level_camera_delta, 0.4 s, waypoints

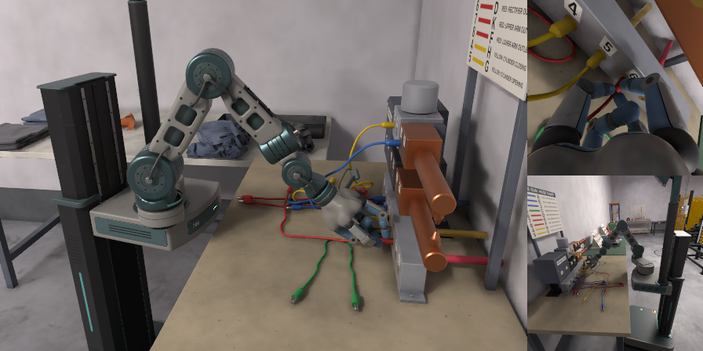R 258 562 951, 73 68 -8, -12 1 -99, 3, tips 0 -13 157, 25 0 158, 0 9 156, 23 0 98. Base. Camera 601, -1 38 93, 100 2 0

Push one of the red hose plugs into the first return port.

R497500502500500500497t500507500i500500499m500490495r500500501 B500500500
